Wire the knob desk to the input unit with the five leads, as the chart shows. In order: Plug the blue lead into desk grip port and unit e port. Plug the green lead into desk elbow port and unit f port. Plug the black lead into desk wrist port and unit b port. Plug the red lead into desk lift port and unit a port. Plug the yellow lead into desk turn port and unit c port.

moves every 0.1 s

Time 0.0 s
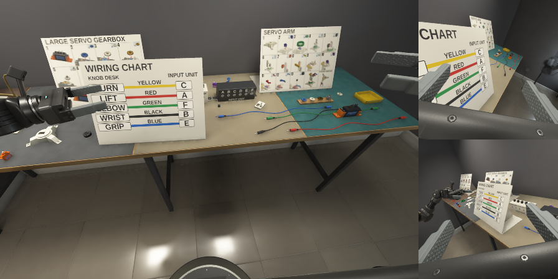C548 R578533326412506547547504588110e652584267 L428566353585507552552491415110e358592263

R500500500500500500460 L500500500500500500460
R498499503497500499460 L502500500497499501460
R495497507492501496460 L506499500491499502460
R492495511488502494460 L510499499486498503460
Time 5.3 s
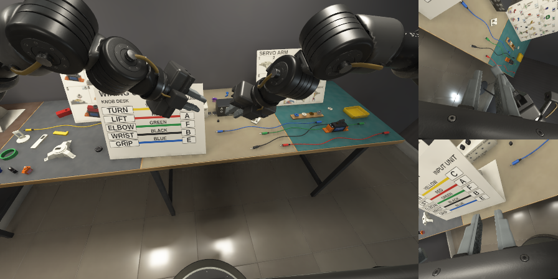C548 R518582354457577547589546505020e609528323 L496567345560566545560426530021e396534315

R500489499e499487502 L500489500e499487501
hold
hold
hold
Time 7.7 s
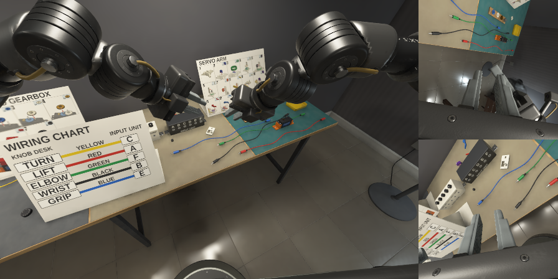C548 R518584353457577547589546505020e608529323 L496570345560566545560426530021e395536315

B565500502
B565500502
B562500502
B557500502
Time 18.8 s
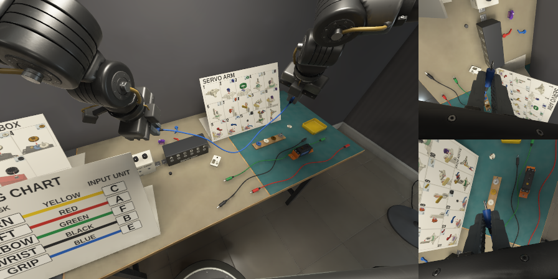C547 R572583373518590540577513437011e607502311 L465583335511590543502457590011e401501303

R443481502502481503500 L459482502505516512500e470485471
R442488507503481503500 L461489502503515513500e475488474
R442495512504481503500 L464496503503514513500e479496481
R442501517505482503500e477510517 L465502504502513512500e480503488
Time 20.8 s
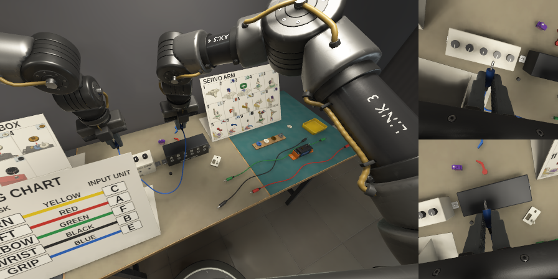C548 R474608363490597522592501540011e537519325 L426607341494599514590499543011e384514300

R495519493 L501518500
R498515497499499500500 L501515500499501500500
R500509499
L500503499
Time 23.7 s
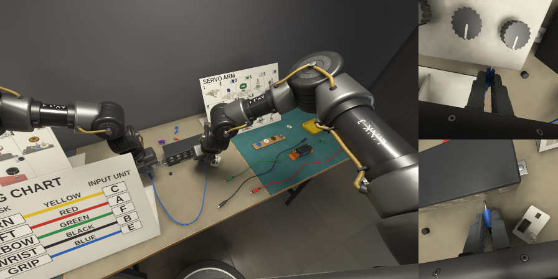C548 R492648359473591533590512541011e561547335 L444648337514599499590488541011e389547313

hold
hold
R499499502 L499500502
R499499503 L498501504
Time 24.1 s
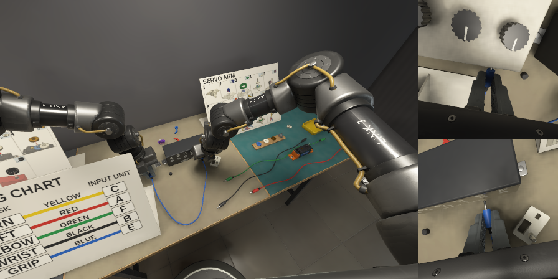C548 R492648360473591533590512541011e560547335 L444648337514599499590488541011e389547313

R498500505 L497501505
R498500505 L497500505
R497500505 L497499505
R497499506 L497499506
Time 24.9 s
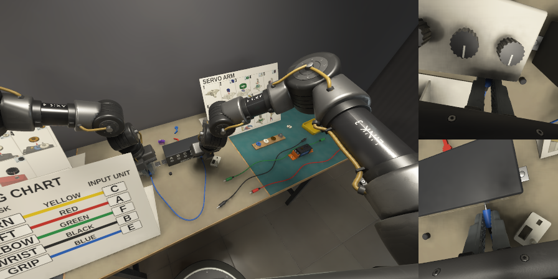C548 R491648362474591532590512541011e559547335 L443649340514599498591488541011e389547313

R499499503
hold
R499499503 L498499503
R497499506 L497499506
R496499508 L496499508
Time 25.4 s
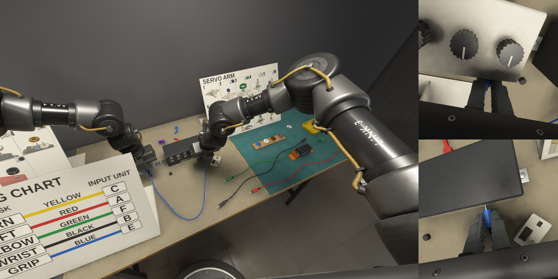C547 R490648363474591532590512541011e559547335 L443649340514599498591488541011e389547313

R496499510 L495499510
R495499511 L495499512
R494499513 L494499514
R494499514 L494499513
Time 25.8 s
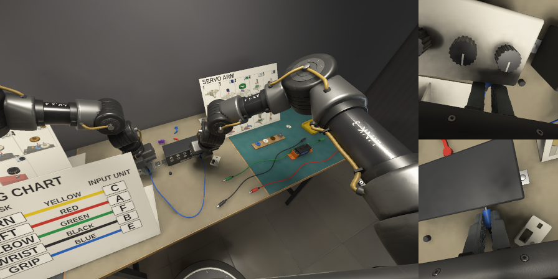C547 R489648365474592531590511541011e557548336 L441649342515599497591488541011e389548314

R495499512 L495499512
R496499509 L496499509
R498499505 L497499505e499494499
R499499501 L499499502
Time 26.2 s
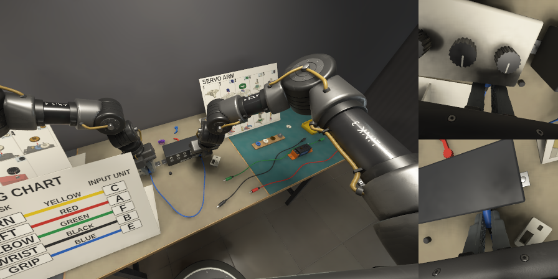C547 R489648365474592531590511541011e557548336 L442649342515599497591488541011e389547314

R500499500 L499499500
R500499499e499496500 L500499499
Re498497500
hold
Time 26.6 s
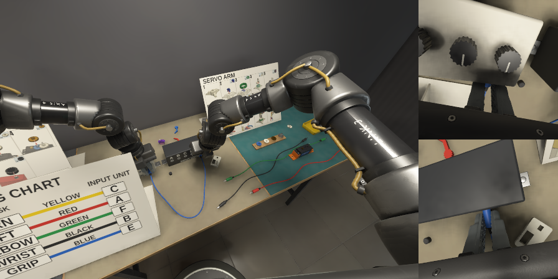C548 R490647364474591532590512541011e558546335 L442648341514599499590488541011e389546313

hold
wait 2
R500498498
hold
hold
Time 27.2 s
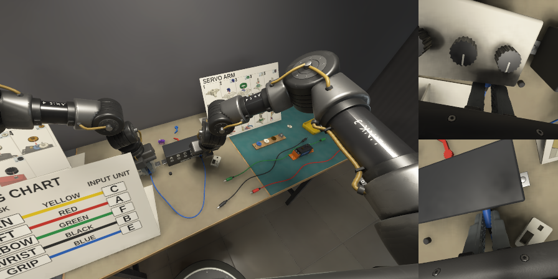C548 R490647364474591532591512541011e558546335 L442648341514599499590488541011e390546312

R501498498500500500510 L500499499500500500510
hold
hold
hold
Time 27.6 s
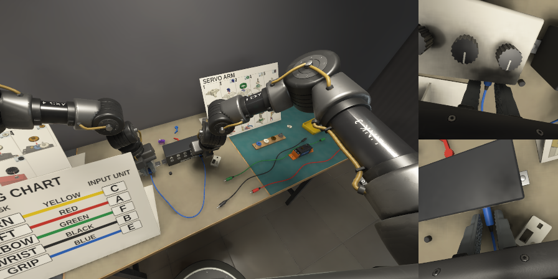C547 R490647364474591532590512541021e558546335 L442648341514599499590488541021e389546313

R500498500 L500498500
R501489499 L501489500
R504476497501501500500 L503477500501499500500
R512462496502503501500 L508465502504497500500
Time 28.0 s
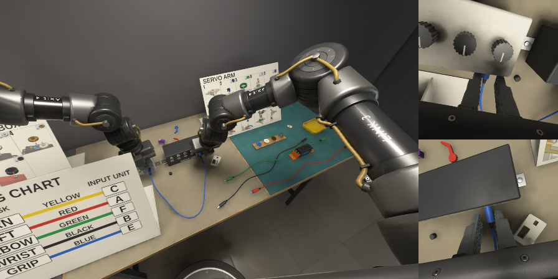C548 R491641363474591533591511540021e560543335 L443642341514599500590487542021e389543312

R522455495503506501500 L514459505507494500500
R534457496504509501500 L520463512510490500500
R543465498504512501500e533469493 L525472517512488499500
R548474500504514502500e536475492 L528481520513486498500
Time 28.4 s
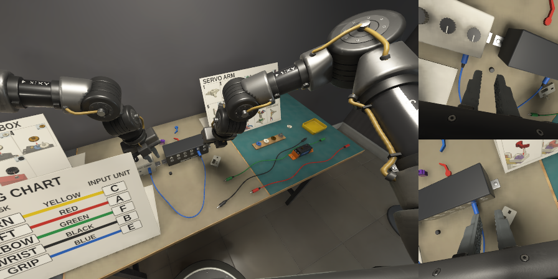C547 R505624362477588542595511528021e571530333 L451629346514598517583479552021e390535312

R551480501504514502500e537481491 L528487519513485497500
R553485501504515502500e539486490 L529489515513485495500
R555487502503515502500e539488489 L530489510512485494500e519496508
R556487503503516502500 L531488505510485492500
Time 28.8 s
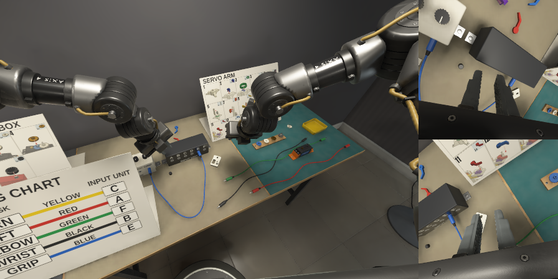C548 R525619362483585550598514511021e587523329 L462624352514593534571466562021e398533315

R558487504502516502500 L532487501508485491500
R559489504501517502500e549502483 L531488496506484490500
R559490505501517502500e548505481 L531488492504484490500
R560493505501517502500 L532489490502485489500
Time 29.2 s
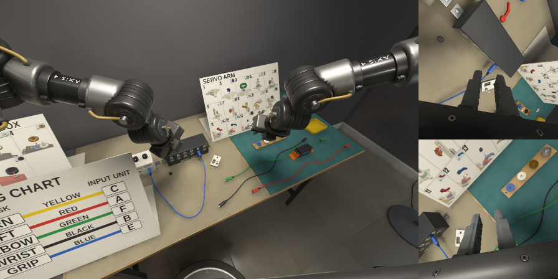C548 R548614364492583555598517488021e606523322 L474619351517587546550452572021e407532319

R561494506500517502500 L533491489500485489500
R561498506500517501500e541513478 L532495488497485489500
R560501508500517501500 L532498489496485489500
R560506509500518501500 L533502491494485489500e529501506
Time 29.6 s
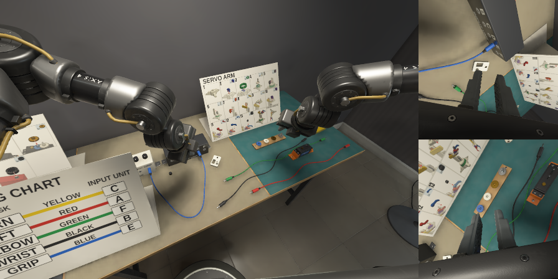C548 R573613367503583555592520465021e624527313 L487617346521585548526448581021e418531322

R559509510500519501500 L533504492492485490500
R555511511500518500500 L531506493490485491500
R552512512499518500500e515519491 L530507493489485492500
R548512513498518498500 L528508494488485494500
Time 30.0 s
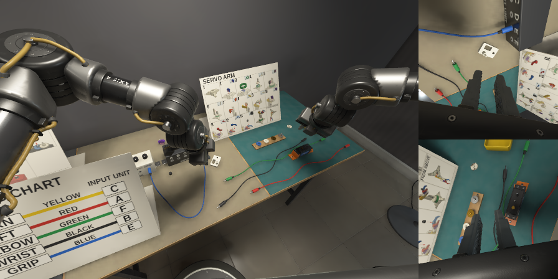C548 R596617372516584552580520443021e632533307 L501619343523588541501457590021e430533324

R544513514497518497500 L527507494487485496500
R539512516496517496500 L525507495486486497500
R536513516495517495500 L524507495486486498500
R533513516496518494500 L522507495485486499500
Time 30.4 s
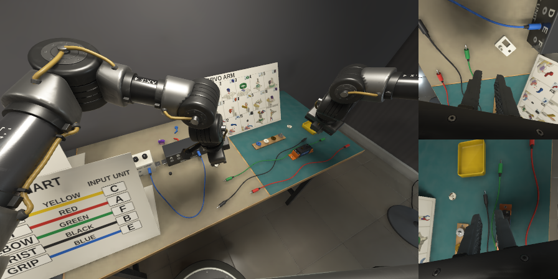C548 R615623379534585540561512422021e630537310 L512623341519595526478478595021e441537325

R532514516496518493500 L522507494485486500500
R530516517496517493500 L521510495486486501500
R527519516496515493500 L520512495487487502500
R519522512497511494500 L514516496490490502500
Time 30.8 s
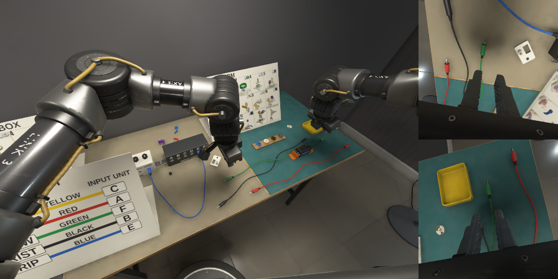C548 R625629385547584527545503411021e619542319 L520626339514598512462494592021e452542324

R512522508498507495500 L509519497493494501500
R505520504 L504518499497497500500
R501515502500501498500 L501515499e503509500
R500508500 L499508500e500503500
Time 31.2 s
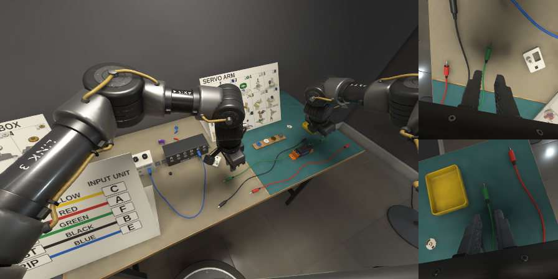C548 R629638387553582522539500408021e613549324 L522633338513599506456500590021e457547323

hold
L500500500
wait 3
R499500500
R499500501
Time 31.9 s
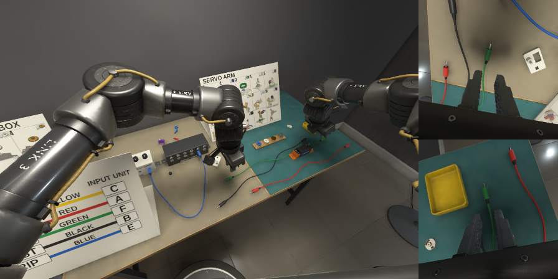C548 R629638387553582522539500408021e612550324 L522634338513599507456500590021e456547323

hold
hold
hold
R512508506 L501510499
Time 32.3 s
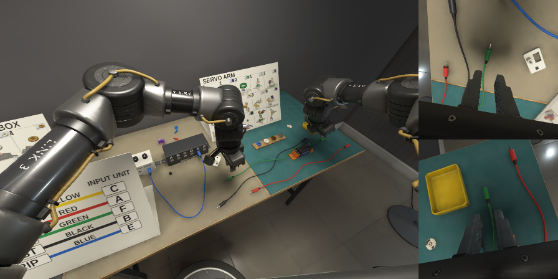C548 R629638387553582522539500408021e612550324 L522634338513599507456500590021e456547324

R523516511500499500500 L503521499
R529523513500498500500 L504530500499501500500
R526524512501497500500 L504531501
R520522509e499525499 L502528500
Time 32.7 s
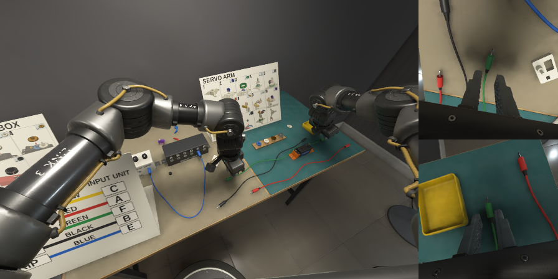C548 R639647392552582523541500409021e611557324 L524646338513599505457501590021e459554323

R512518506e498522498 L501524499
R507514503e497518499 L500520499
R504511502 L500516500
R502509501 L500512500
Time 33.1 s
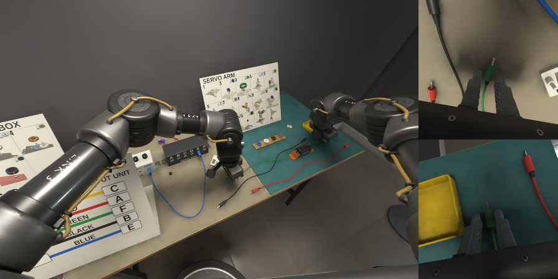C548 R642653394552582524541500409021e610565324 L524653338513599506457500590021e460561322

R501507501 L500509500
R500504500 L500505499
hold
hold
R500501500500500500479 L500500500500500500479
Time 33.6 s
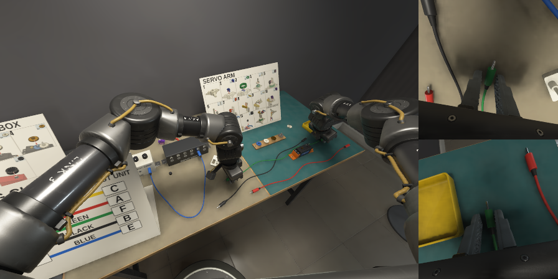C548 R642654394552582524541500409021e609566324 L524656338513599506457500590021e461562322

hold
hold
hold
hold
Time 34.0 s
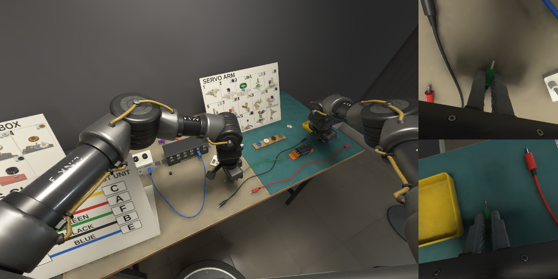C547 R642654394552582524541500409011e609566325 L524656338513599506457500590011e461562322

hold
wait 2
R498490500 L501489501
R496477500501499501500 L502476503501500500500e500480502
R491460501502498502500 L502460506503501499500
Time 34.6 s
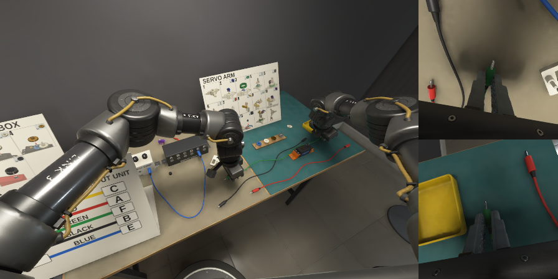C548 R641650394552582525542501409011e611563323 L524651338513599506457500590011e460559322

R487451503503498503500 L500451508505501498500
R481445507504497504500 L496446512508501497500
R477446510505495505500 L492446515510502497500
R474448513507493507500 L488448516512503497500e477461501
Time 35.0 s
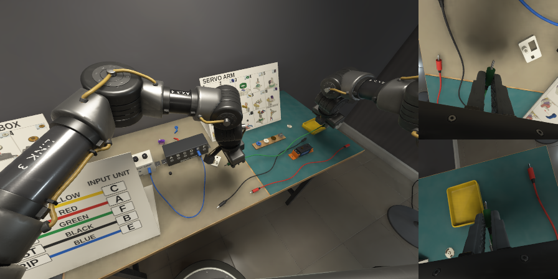C548 R635630396546583532546508412011e618549320 L523630343517597516459492591011e454545324

R472450515508492508500 L485449518514504496500
R469452514509491508500e512472488 L480451518516505496500
R465454512509489507500 L474453517517507497500
R462460508508487506500 L469459513517508500500
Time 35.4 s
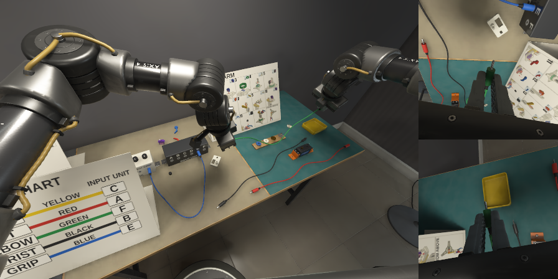C548 R622610402533582547555524420011e624537315 L515610350523591535465474590011e441531323

R461466503507485504500 L465464510516510503500
R462476494505484502500 L462473505514512506500
R463483487503484500500 L460481501512513508500e464480491
R463491481501484498500 L457490499510513510500e466484490
